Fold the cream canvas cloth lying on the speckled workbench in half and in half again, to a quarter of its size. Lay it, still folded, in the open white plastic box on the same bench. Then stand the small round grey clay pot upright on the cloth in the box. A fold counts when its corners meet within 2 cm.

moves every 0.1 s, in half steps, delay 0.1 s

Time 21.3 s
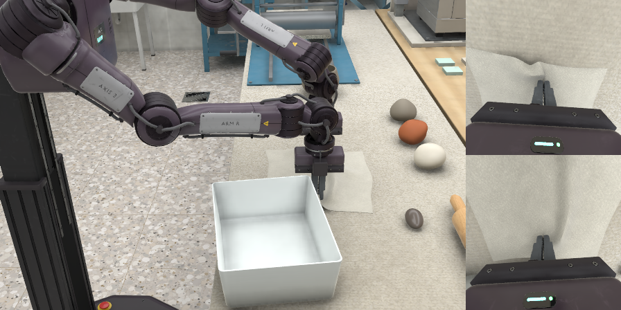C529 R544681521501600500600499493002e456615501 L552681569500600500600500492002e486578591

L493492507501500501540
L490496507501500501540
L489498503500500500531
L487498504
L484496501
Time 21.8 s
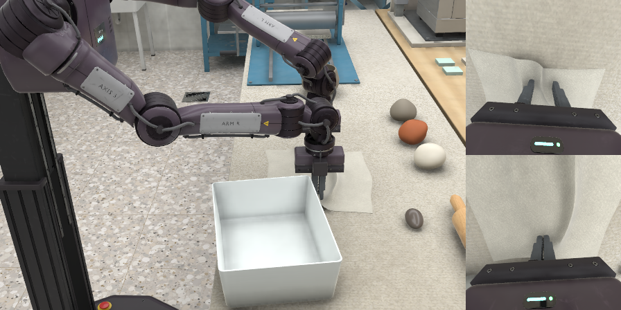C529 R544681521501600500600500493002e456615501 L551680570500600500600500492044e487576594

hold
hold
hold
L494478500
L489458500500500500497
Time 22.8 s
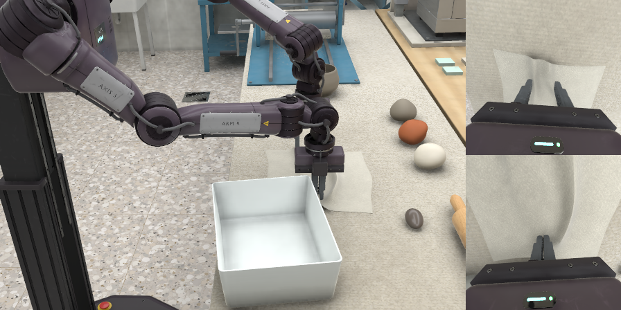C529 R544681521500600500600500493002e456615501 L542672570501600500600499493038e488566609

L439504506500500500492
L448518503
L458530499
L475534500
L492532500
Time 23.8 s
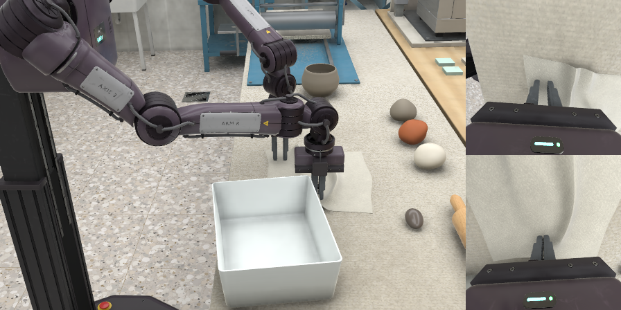C529 R544681521501600500600499493002e456615501 L526682572500600500600500493016e486570619

L487504501500500500492
L480504503
L477504502
L477506502500500500510
L475506502
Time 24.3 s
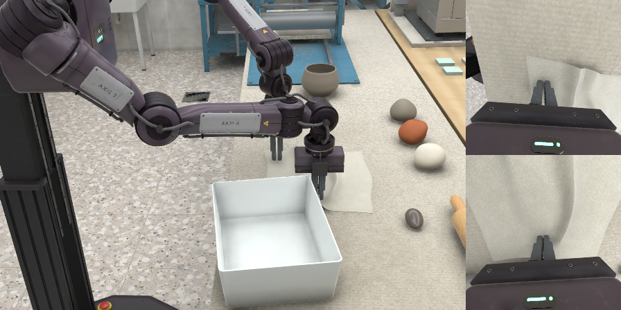C529 R544681521501600500600499493002e456615501 L523681572501600500600499493005e485570622

L475506502
L477506502
L479506501
L482504501
L484494501
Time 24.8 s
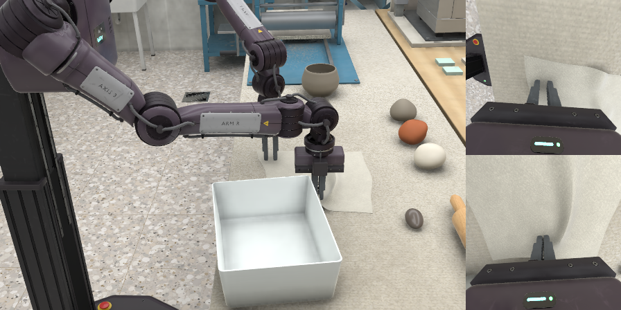C529 R544681521501600500600499493002e456615501 L519681572501600500600499493014e485570624

L490484501501500501505
L501474499
L513470496500500500523
L534470492e509482478
L552472491500500500518
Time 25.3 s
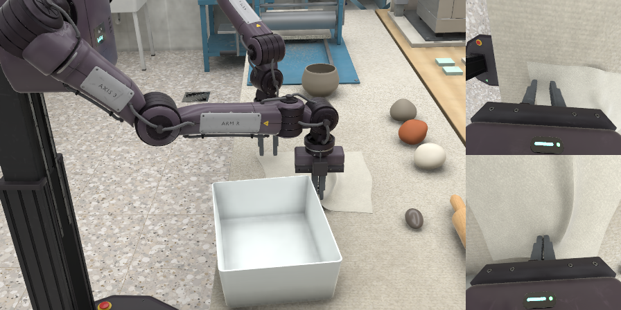C529 R544681521501600500600499493002e456615501 L519677573501600500600499493033e484568626

L557480492
L551490495500500500510
L548496498
L547496499500500500509
L542498498
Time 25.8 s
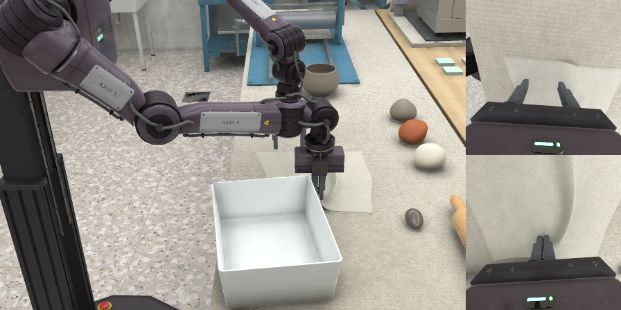C529 R544681521500600500600500493002e456614501 L533673571500600500600500493061e487566617

L541500496500500500506
L540502495
L537502495
L520502497
L506500500
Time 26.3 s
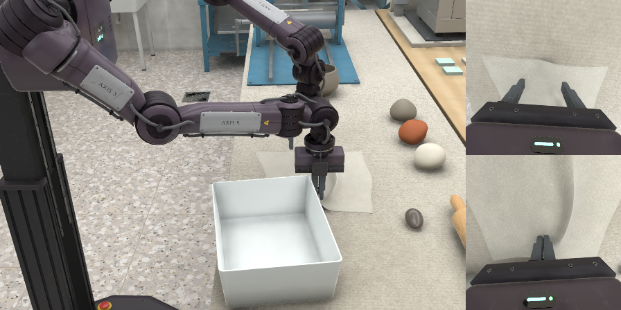C529 R544681521500600500600500493002e456614501 L545673570500600500600500493076e488569605

hold
L497498500
L496500499501500499503
L496510493
L496524487500500500497
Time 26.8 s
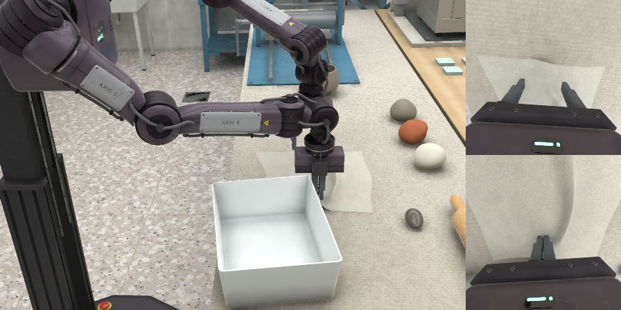C529 R544681521500600500600500493002e456614501 L546673570500600500600500492076e488570604

L497528486
L499524490
L499520496
L497518500500500500504
L496512501
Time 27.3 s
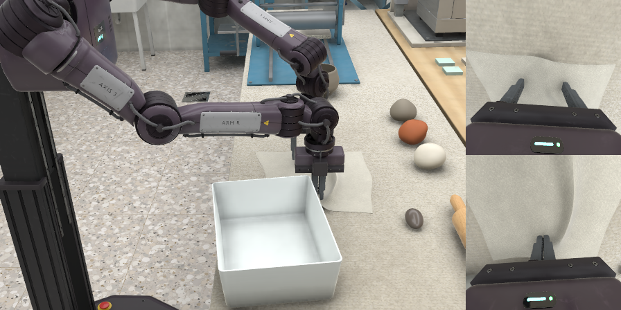C529 R544681521500600500600500493002e456614501 L546680567500600500600500493079e487575599

L496508501
L496508501500500500490
hold
L496506501500500500497
hold
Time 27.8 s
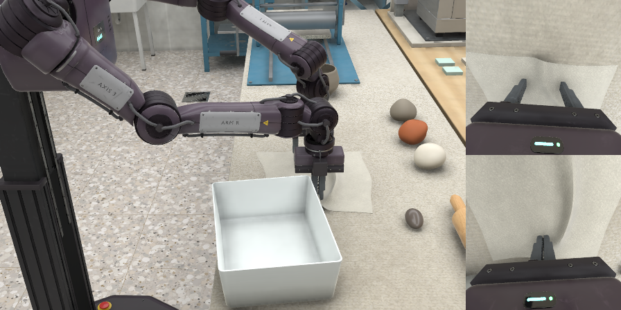C529 R544681521501600500600499493002e456614501 L546682567500600500600500492069e487576597

hold
L494506500500500500495
hold
hold
hold
L494506500499500499494
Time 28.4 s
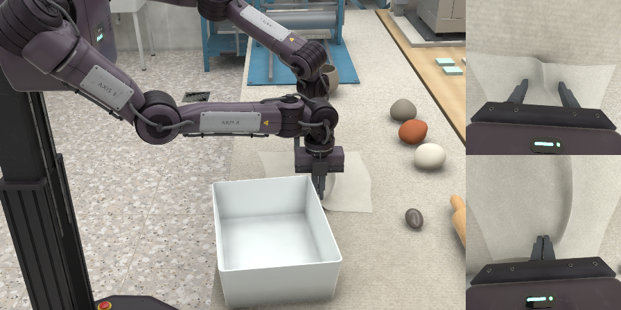C529 R544681521501600500600499493002e456614501 L546682567500600501600500492062e487576597

hold
hold
L496508501
L496508501500500500496
hold
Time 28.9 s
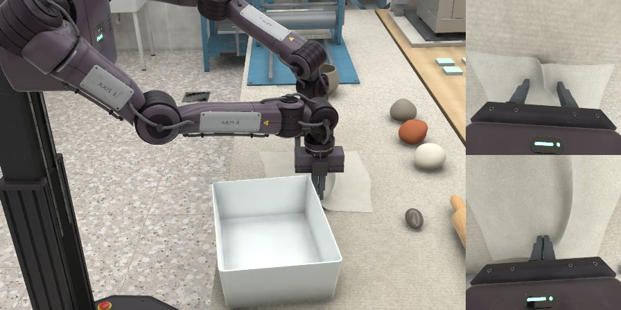C529 R544681521501600500600499493002e456614501 L546682567500600500600500492057e487576598

hold
hold
L496506501500500500494
hold
hold
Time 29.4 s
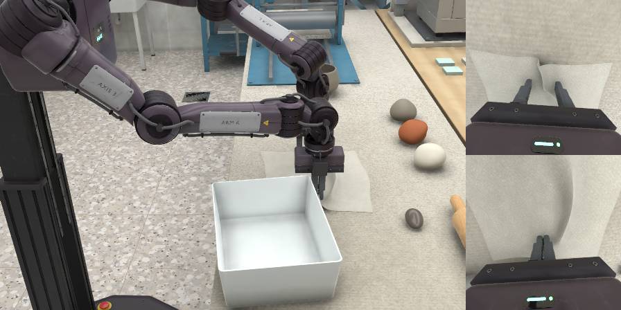C529 R544681521501600500600499493002e456614501 L546682567500600500600500492048e487576597

hold
L496506501500500500494
hold
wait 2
L496506501500500500495
hold
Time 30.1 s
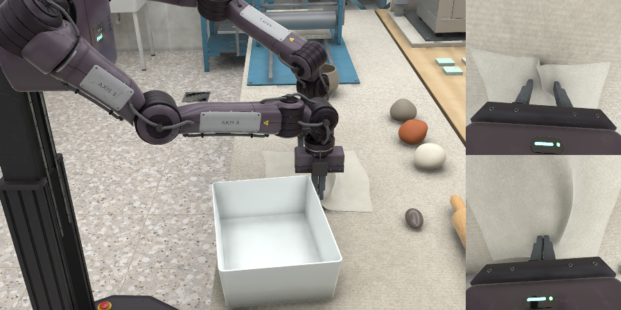C529 R544681521501600500600499493002e456614501 L546682567500600500600500492042e487576597

hold
hold
L493506501500500500495
hold
hold
hold
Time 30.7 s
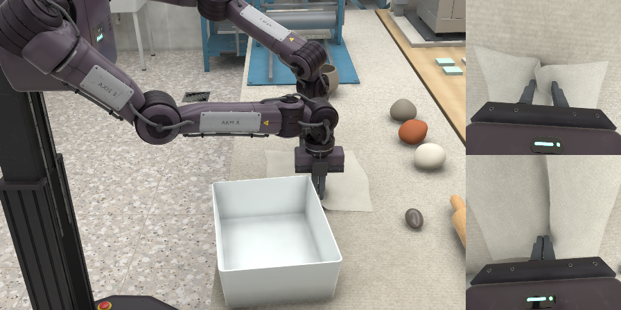C529 R544681521501600500600499493002e456614501 L546682567500600500600500492033e487576597

L496506501500498500494
hold
hold
hold
L496506501500500500495
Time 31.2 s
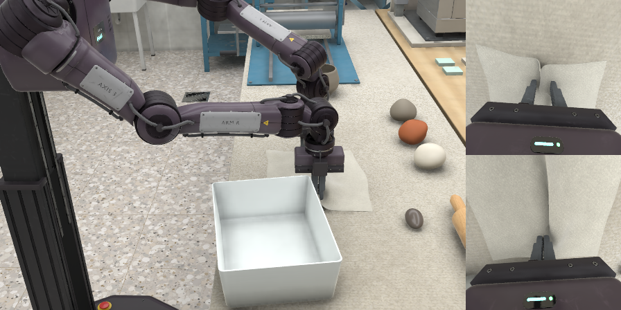C529 R544681521501600500600499493002e456614501 L546682567500600501600500493028e487576597

hold
hold
hold
L494506503500500500494
hold
L493506501
